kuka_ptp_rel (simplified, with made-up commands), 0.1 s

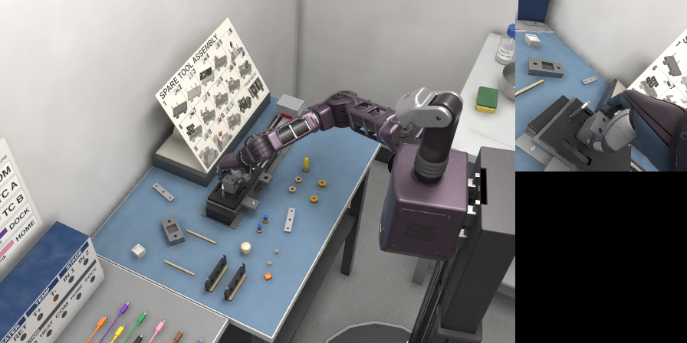R joints 55 48 -70 97 32 -69 69, 559 -224 955, 1 0 -100, 96 -27 1, 31, tips 13 19 104, 18 62 105, 4 62 105, -10 57 102, -23 58 91. Torso joints 774. Base. Camera 199 943 2391, 15 -64 -75, -98 -21 -2

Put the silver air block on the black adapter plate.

GRIP(15.9)
